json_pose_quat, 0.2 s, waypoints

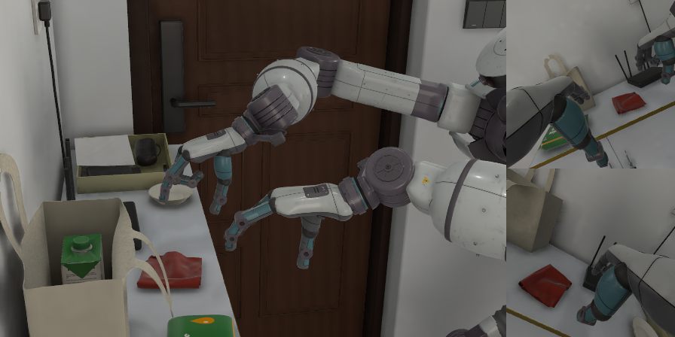R 913 69 1068, 31 9 -95, 95 -1 31, 59, tips 21 3 153, 22 112 155, 9 54 93. L 801 319 1079, 41 -17 -90, -91 0 -41, 119, tips 21 14 152, 30 -130 153, 6 -130 155. Camera 1044 1404 1679, -18 -91 -37, -98 19 1
{"right": {"position": [0.913, 0.069, 1.068], "rotation": [0.080, 0.695, 0.700, 0.142], "gripper": 0.059, "thumb": [0.021, 0.003, 0.153], "index": [0.022, 0.112, 0.155], "middle": [0.009, 0.054, 0.093]}, "left": {"position": [0.801, 0.319, 1.079], "rotation": [0.090, -0.675, 0.702, -0.209], "gripper": 0.119, "thumb": [0.021, 0.014, 0.152], "index": [0.030, -0.130, 0.153], "middle": [0.006, -0.130, 0.155]}}

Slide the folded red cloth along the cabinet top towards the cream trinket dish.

{"right": {"gripper": 0.082, "thumb": [0.021, -0.008, 0.153], "index": [0.027, 0.123, 0.155], "middle": [0.006, 0.083, 0.140]}, "left": {"thumb": [0.021, 0.013, 0.152], "index": [0.030, -0.129, 0.154]}}
